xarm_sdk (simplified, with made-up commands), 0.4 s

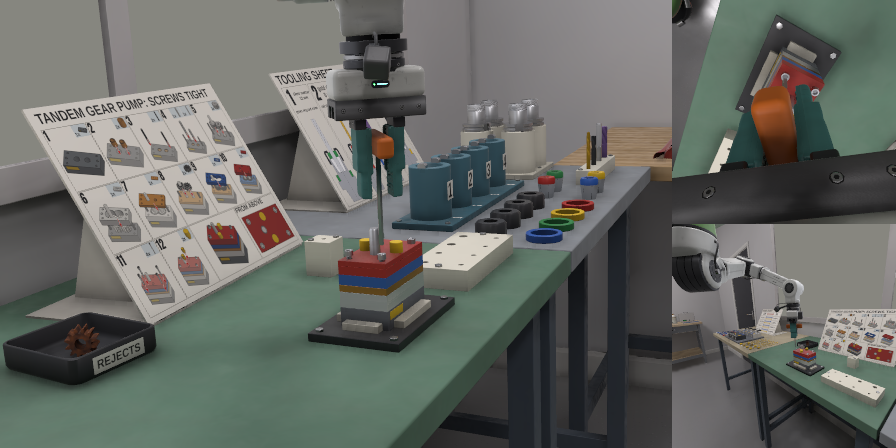R 651 -182 1011, 1 0 -100, 97 26 1, 21. Base. Camera 612 724 1169, 10 -97 -21, -99 -8 -6
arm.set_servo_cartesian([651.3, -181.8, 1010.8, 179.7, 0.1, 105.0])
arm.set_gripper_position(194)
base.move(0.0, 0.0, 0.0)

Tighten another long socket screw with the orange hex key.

arm.set_servo_cartesian([648.8, -184.9, 1010.5, 179.8, 0.0, 159.2])
arm.set_gripper_position(0)
base.move(-0.2, 0.0, 0.0)
